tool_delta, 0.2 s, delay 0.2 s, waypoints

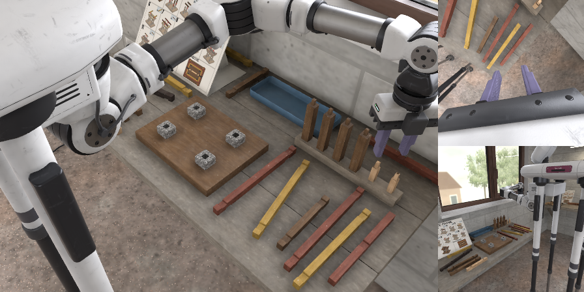R 325 594 571, 0 100 0, 100 0 8, 40. Base. Camera 925, -1 72 70, 100 1 0

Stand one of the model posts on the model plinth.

R545515514500500481500 B500499500
